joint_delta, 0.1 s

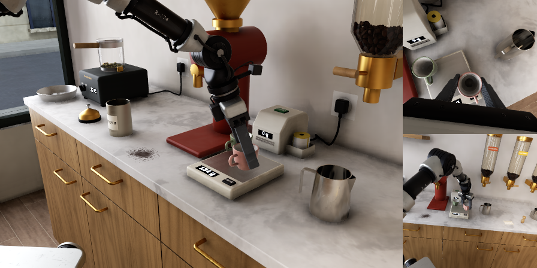R joints -13 55 10 71 -16 36 15, 696 222 84, 33 8 -94, 24 -97 0, 62. Torso joints 280. Camera 648 -611 479, -7 92 -37, 100 7 -1

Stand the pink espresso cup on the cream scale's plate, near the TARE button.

R479526490487497484517494
